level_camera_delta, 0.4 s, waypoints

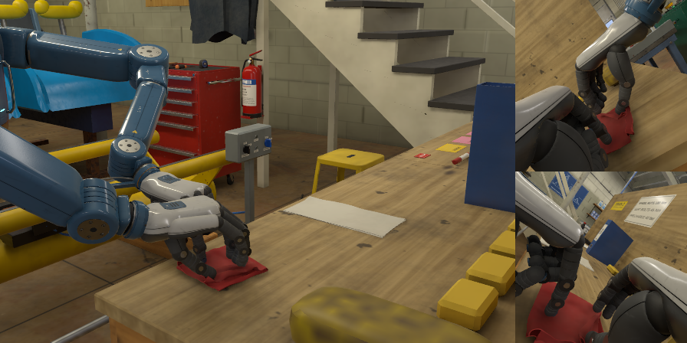R -74 448 935, 44 87 24, 77 -50 40, 33, tips 21 39 177, 30 93 178, 6 93 178, -18 94 173, -39 97 155. L -131 471 1022, 36 90 -26, -73 44 52, 0, tips 30 -63 114, 30 -86 181, 9 -62 106, -14 -57 94, -31 -55 85. Camera 1345, 0 28 96, 100 1 0

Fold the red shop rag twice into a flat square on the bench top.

R502500496500500500503t500497501r500500500l500500500 L500504500500500500500t500500500i500509497m500500500r500500500l500500500
